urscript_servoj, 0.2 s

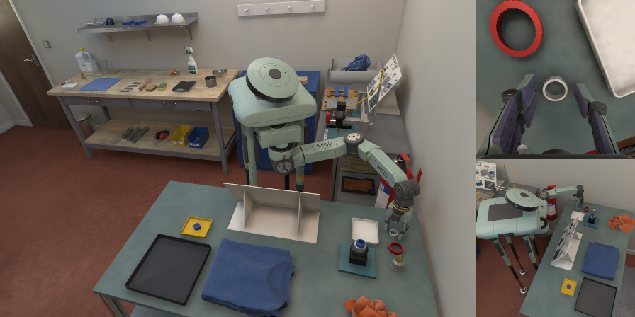R joints -87 101 90 86 79 90 -124, 642 391 865, 0 0 -100, -82 -58 0, 50. Torso joints 617. Base. Camera 1422 -311 1977, -80 6 -59, 15 98 -11
servoj([-1.5117, 1.7588, 1.5772, 1.4989, 1.3861, 1.5762, -2.1716])
rq_move(148)
set_torso([0.617])
set_base([0.000, 0.000, 0.0000])

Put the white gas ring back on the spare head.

servoj([-1.5133, 1.7545, 1.5809, 1.5027, 1.3907, 1.5698, -2.1736])
